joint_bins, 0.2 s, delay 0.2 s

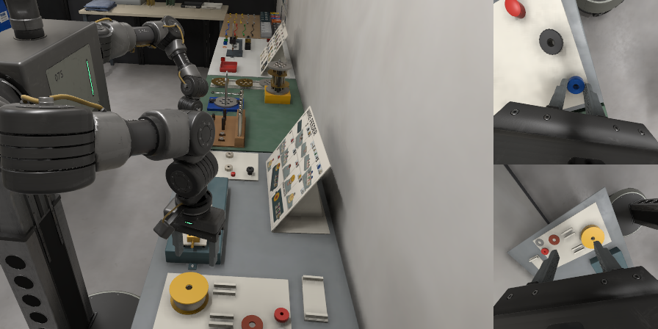R joints 112 41 -119 113 -70 10 -96, 485 -301 1113, 0 0 -100, -97 24 0, 66. L joints 77 72 -125 113 -46 -20 4, 309 476 877, 0 0 -100, -87 50 0, 31. Torso joints 883. Camera 613 -855 1705, -5 84 -54, 100 8 4

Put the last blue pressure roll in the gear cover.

128 128 128 128 128 128 128 154 132 131 130 133 121 128 131 61 128
